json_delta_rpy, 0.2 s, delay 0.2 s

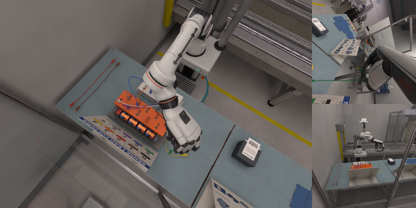R 811 224 434, 48 16 -86, 7 97 23, 0, tips 25 51 155, 26 77 157, 10 64 88, -15 61 79, -31 60 72. Base. Camera 943 160 1113, -32 -14 -94, -53 85 5

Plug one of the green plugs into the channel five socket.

{"arm": {"position": {"x": 0.2, "y": -0.4, "z": 1.8}, "thumb": {"thumb_x": -0.4, "thumb_y": -2.0, "thumb_z": 1.0}, "index": {"index_x": -0.4, "index_y": 1.5, "index_z": 1.0}}}
